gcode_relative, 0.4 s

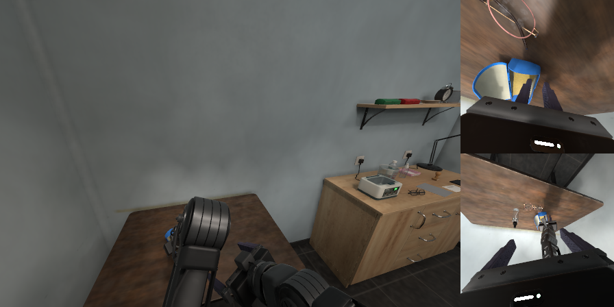R 311 213 286, 30 74 -60, -95 26 -15, 110. L 372 570 27, 12 53 -84, -97 22 0, 28. Camera 51 49 740, 80 48 -35, 52 -86 0

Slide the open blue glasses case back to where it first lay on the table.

T1 G91 G1 X0.4 Y0.4 Z-0.1
T2 G91 G1 X0.6 Y0.4 Z-0.4 A0.0 B0.0 C0.0 S0.0
